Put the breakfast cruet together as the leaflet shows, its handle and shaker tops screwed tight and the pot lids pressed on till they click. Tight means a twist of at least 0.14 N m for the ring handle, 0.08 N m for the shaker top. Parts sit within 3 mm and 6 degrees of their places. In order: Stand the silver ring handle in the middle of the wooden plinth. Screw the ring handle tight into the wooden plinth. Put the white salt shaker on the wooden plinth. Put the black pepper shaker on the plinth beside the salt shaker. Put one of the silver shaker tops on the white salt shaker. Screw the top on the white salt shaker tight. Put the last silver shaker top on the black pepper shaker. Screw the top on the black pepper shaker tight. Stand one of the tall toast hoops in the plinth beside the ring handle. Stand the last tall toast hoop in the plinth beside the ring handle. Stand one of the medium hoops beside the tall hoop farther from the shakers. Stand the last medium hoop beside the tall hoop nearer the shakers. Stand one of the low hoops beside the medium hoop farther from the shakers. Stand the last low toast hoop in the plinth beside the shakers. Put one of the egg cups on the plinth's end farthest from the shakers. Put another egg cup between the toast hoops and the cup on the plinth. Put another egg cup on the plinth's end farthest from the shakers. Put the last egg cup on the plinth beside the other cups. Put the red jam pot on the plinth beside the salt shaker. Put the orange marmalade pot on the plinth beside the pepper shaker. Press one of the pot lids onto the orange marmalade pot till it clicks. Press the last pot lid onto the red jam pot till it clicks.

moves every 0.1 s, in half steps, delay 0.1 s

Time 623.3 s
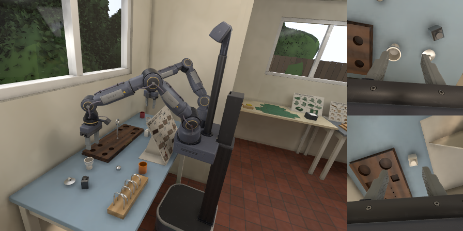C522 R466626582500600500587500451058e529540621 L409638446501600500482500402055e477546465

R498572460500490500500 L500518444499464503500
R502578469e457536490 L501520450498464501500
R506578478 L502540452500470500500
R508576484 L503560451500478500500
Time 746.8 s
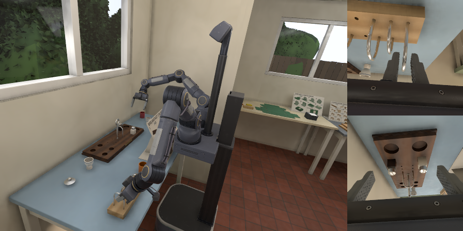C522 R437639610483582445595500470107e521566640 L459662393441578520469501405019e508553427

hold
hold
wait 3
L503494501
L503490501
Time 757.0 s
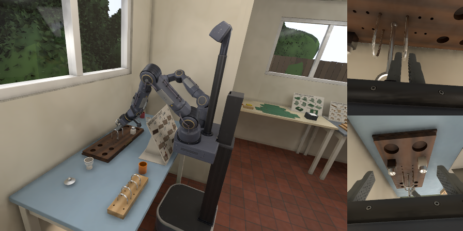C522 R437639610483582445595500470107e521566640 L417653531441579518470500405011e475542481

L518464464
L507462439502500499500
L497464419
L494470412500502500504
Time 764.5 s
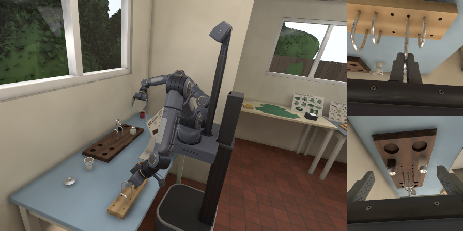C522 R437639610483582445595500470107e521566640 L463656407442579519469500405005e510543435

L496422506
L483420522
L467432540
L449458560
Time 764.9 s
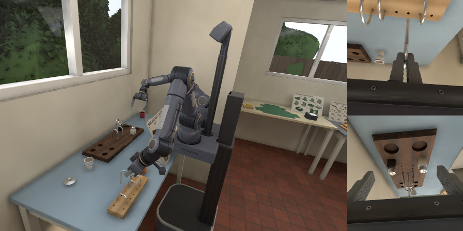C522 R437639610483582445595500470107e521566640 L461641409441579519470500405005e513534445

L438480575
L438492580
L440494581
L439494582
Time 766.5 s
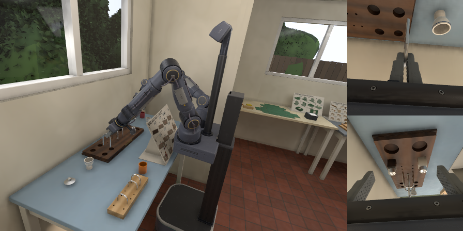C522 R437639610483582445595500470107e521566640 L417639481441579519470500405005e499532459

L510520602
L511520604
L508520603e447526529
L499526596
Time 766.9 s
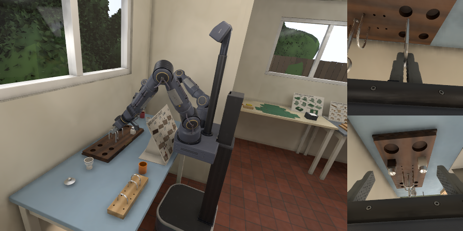C522 R437639610483582445595500470107e521566640 L418644504441579519470500405005e490535463

L487534588
L475542565
L472546542
L475538523
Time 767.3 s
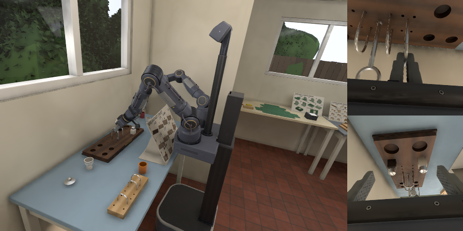C522 R437639610483582445595500470107e521566640 L415652522441579519470500405005e477544471

L481528512
L493514503
hold
L502498499
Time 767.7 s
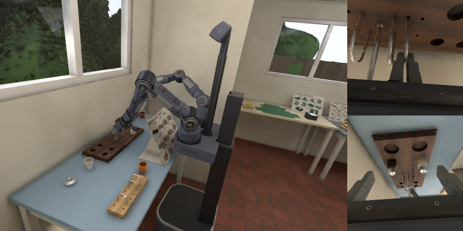C522 R437639610483582445595500470107e521565640 L411658526441579519470500405005e470550473

hold
hold
L501498497
L499498498
L499500498
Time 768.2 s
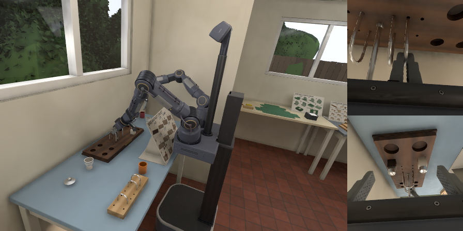C522 R437639610483582445595500470107e521566640 L410658526441579519470500405005e470550473

L502502499
L502504499
L502506499e491512495
L500506500
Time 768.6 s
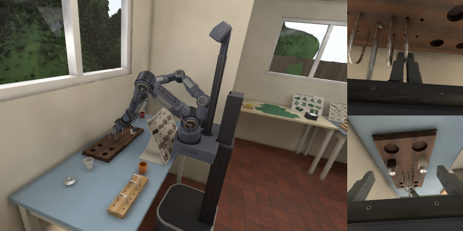C522 R437639610483582445595500470107e521566640 L410659526441579519470500405005e470551473

L500508500
L500510500
L498506501
L500502500
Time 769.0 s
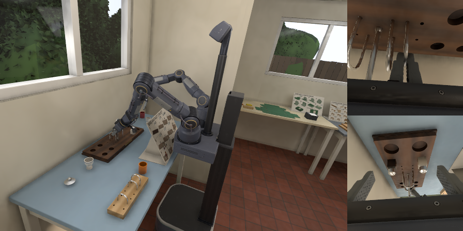C522 R437639610483582445595500470107e521565640 L410662526441579519470500405005e468553472

hold
L502502499
L502504499
L502504499
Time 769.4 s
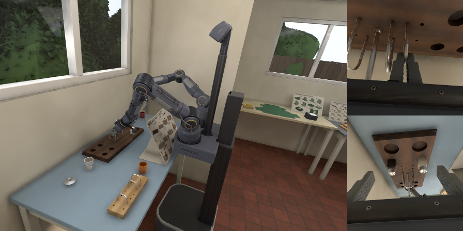C522 R437639610483582445595500470107e521565640 L410662526441579519470500405005e468554472

L502504499
L502504499
L502506499
L502498499500500500500
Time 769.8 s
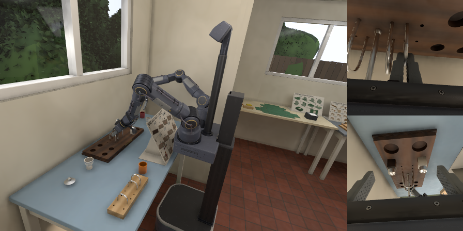C522 R437639610483582445595500470107e521565640 L410663526441578519470500405005e467555472

L502496499
hold
hold
hold
hold
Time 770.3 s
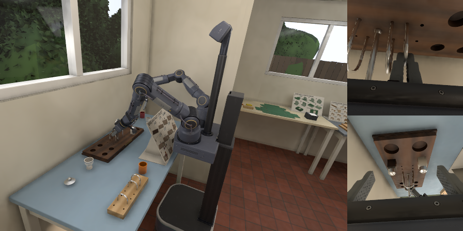C522 R437639610483582445595500470107e521565640 L410662526441578519470500405005e468554472

L502498499500500500514
L501496497500500500506
hold
hold
hold
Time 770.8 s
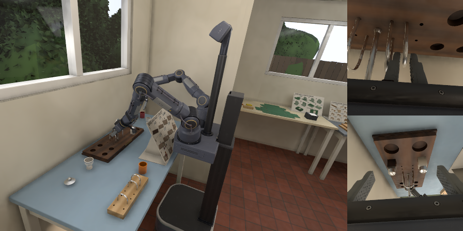C522 R437639610483582445595500470107e521565640 L410662525441579519470500405019e468554472

L506494500
L513486499
L520476496
L526466494
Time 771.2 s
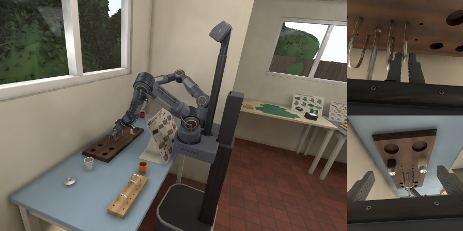C522 R437639610483582445595500470107e521565640 L412660525441578519470500405011e469553472

L519472494
hold
hold
L502500499
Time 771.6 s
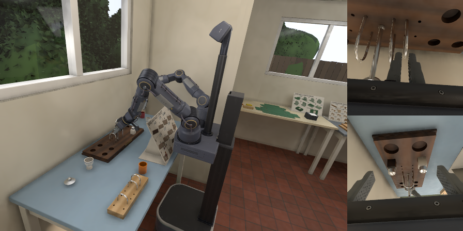C522 R437639610483582445595500470107e521565640 L414656524441578519470500405011e473548471

hold
hold
L504498498
hold
hold
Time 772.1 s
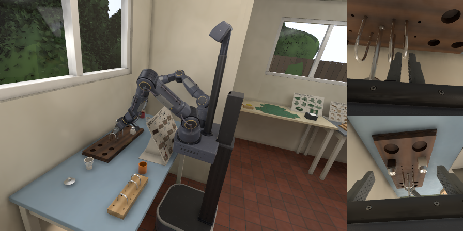C522 R437639610483582445595500470107e521565640 L415656524441579519470500405011e473548471

L513484495500500500504
L522468486
L521454463
L514450440499500498503
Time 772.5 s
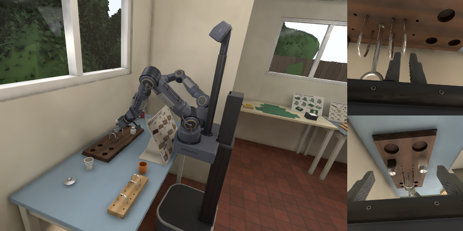C522 R437639610483582445595500470107e521565640 L418652522441579519470500405015e476544470

L504452420
L496454411
L493464405
L492472402
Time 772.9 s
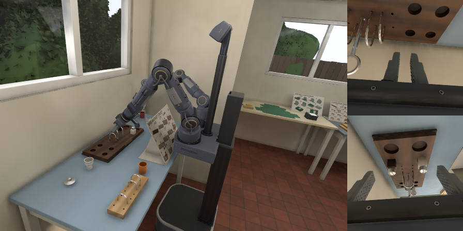C522 R437639610483582445595500470107e521566640 L418641504442579519470500405018e490534466

L494478396
L496482398500500500504
L502488400
L508492399
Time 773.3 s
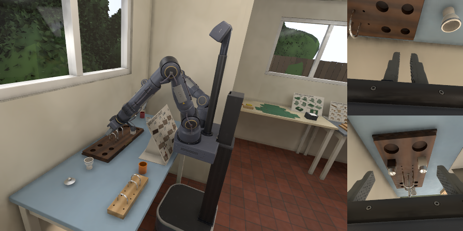C522 R437639610483582445595500470107e521566640 L416637482442579519470501405018e499529465

L522492402e519498483
L540494408500500500497
L560500421
L578506433
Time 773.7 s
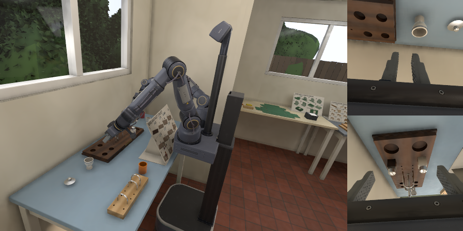C522 R437639610483582445595500470107e521566640 L422636461442579519470501405022e504528461

L586510441
L587512444
L589516444
L588516446
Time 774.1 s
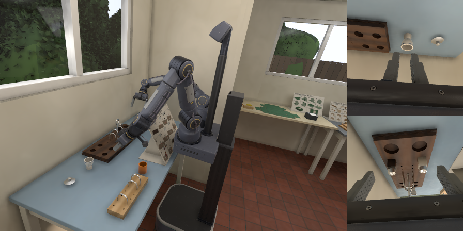C522 R437639610483582445595500470107e521566640 L441638447441579519470501405019e512527458

L590516450
L591514454
L590512452
L590512450
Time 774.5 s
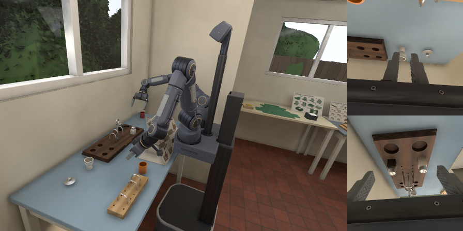C522 R437639610483582445595500470107e521566640 L460642437441579519470500405019e515526457

L587524453
L578538459
L545552473
L511558489
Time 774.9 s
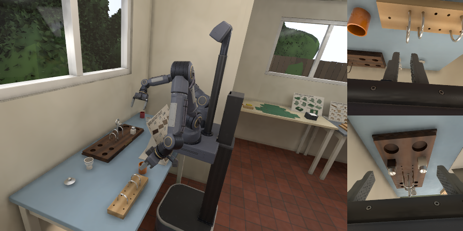C522 R437639610483582445595500470107e521566640 L477648427442579519470501405019e513530451

L495550498
L494532502
L499514503
L501504502
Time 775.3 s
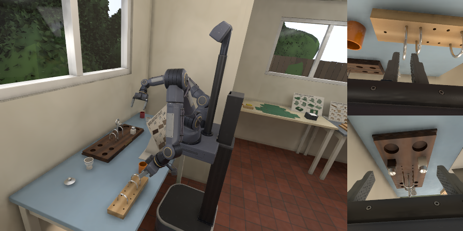C522 R437639610483582445595500470107e521566640 L476658426442579519470501405019e507538442

hold
hold
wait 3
L501498502
hold
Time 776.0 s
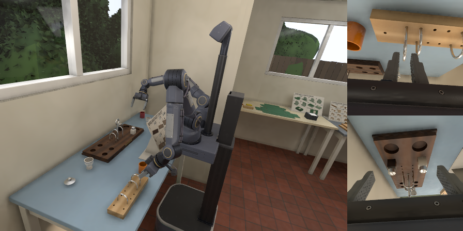C522 R437639610483582445595500470107e521566640 L476658426442579519470501405019e507538442

hold
hold
L497506503
L490514506
L482524508
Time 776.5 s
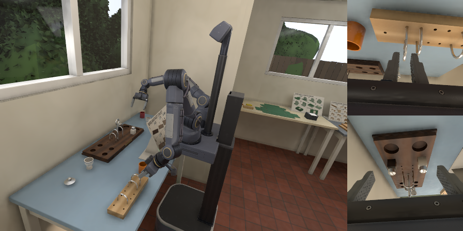C522 R437639610483582445595500470107e521566640 L476659427442579519470501405019e506539442

L480528508
L483524507
L489514505
hold
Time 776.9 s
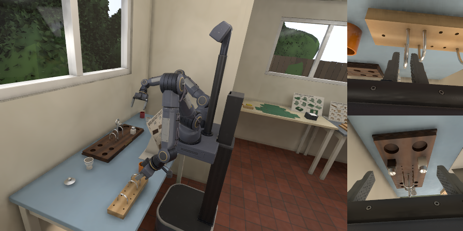C522 R437639610483582445595500470107e521566640 L471664428442579519470501405019e503543439

L501500502
hold
L503498501500500500481
hold
hold
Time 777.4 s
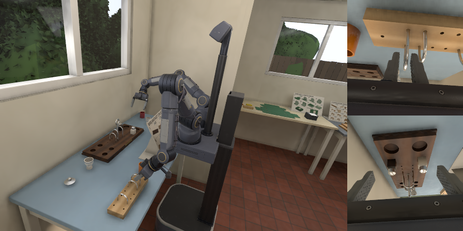C522 R437639610483582445595500470107e521566640 L470665429442579519470501405019e502543439

hold
hold
hold
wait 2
L502494499
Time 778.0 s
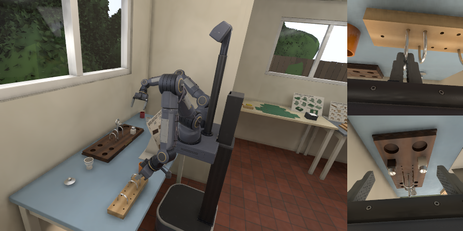C522 R437639610483582445595500470107e521566640 L471665429442579519470501405005e502543439

L500490500
L500482500
L502476499
L502472499
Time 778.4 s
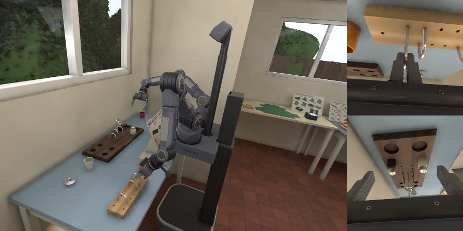C522 R437639610483582445595500470107e521566640 L470663428442579519470501405005e503542440

L502468499
L500460500
L501450502
L502434504501500502500
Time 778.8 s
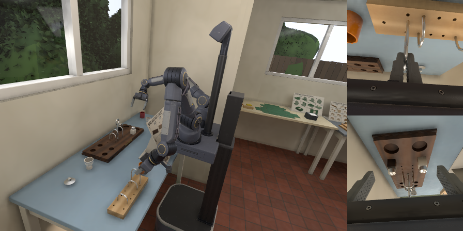C522 R437639610483582445595500470107e521566640 L470655428442579519470501405005e506537445

L498420505
L481418517
L461428527
L441454540
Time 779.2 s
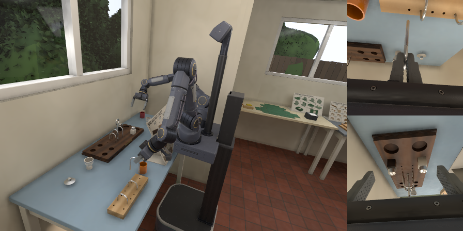C522 R437639610483582445595500470107e521566640 L467639431441579519470501405005e516527456

L427480550
L421494554499500503500
L419494555
L417494556
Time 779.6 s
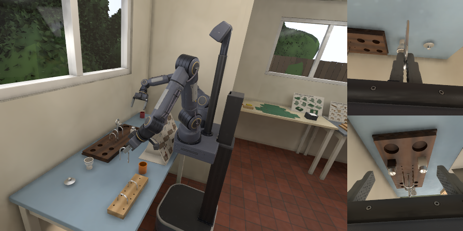C522 R437639610483582445595500470107e521566640 L450635442441579519470500405005e519524461

L415496555
L413496556
L414496553
L415498557
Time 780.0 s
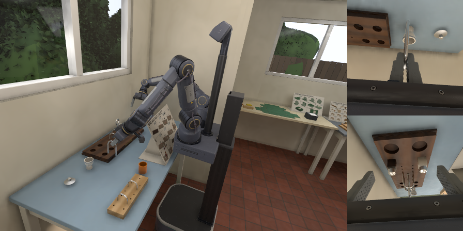C522 R437639610483582445595500470107e521566640 L431634454441579519470500405005e512526460

L423500564
L448500578
L477498590
L499498596
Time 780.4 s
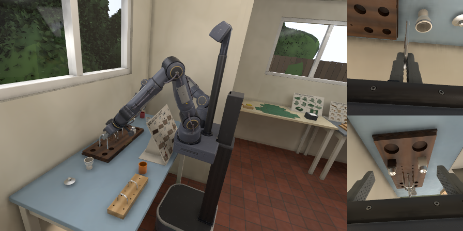C522 R436639610483582445595500470107e521566640 L416635469441579519470500405005e503529461

L510498598
L514498596
L515498598
L513500599
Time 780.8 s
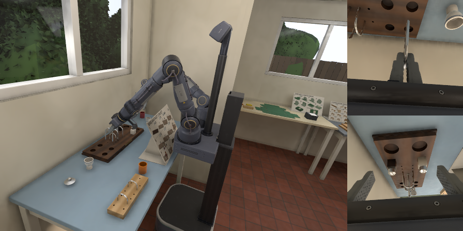C522 R437639610483582445595500470107e521566640 L418634491441578518470500405005e501528467

L514502602
L518498601
L524494600
L529494601e496494558
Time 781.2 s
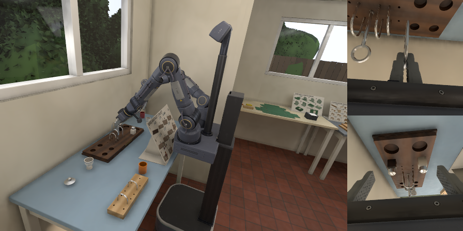C522 R437639610483582445595500470107e521566640 L421635513441578518470500405005e498526479

L529498596
L531500595502502499500
L529504596
L519516592
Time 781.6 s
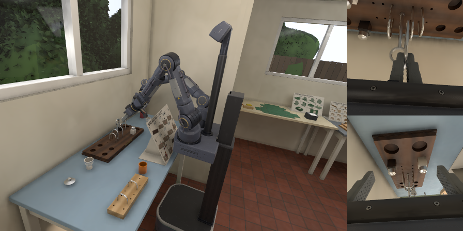C522 R437639610483582445595500470107e521565640 L427634535441579519470500405005e497525491

L502534577
L481560549
L465576521
L463574509
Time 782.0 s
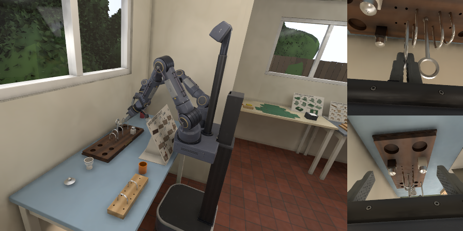C522 R437639610483582445595500470107e521565640 L425645549441579519470500405005e490531504

L467562505
L477544503
L486528502
L494512500
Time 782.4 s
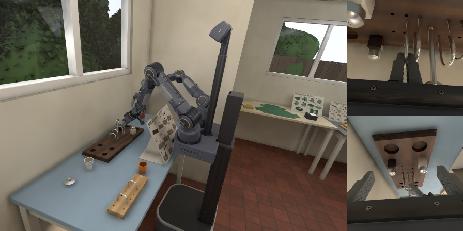C522 R437639610483582445595500470107e521565640 L419657550441579519469500405005e477542508

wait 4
L501498497
hold
hold
L501498497
hold
hold
